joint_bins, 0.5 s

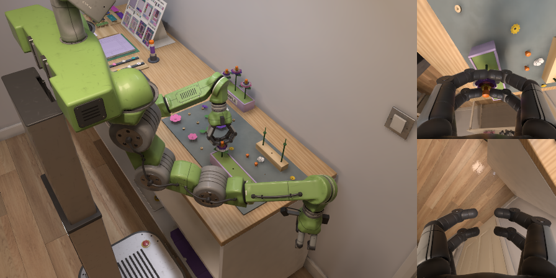R joints 44 13 48 45 130 134 42, 444 -552 124, 0 0 -100, 72 70 0, 25, tips 19 -21 131, 18 20 131, -18 20 131, -18 -20 131. L joints -21 2 51 54 149 135 -45, 488 -47 122, -11 -30 -95, 93 -36 0, 0, tips 18 8 130, 18 -4 130, -18 -13 130, -18 13 130. Torso joints 776. Base. Camera -178 -898 1180, 42 59 -69, 82 -57 0

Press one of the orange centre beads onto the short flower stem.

128 128 128 128 128 128 128 51 128 128 128 128 128 128 128 128 128 128 128 128 128 128 125 129 131 124 130 0 128 124 126 128 134 124 128 134 124 128 122 125 128 128 128 128
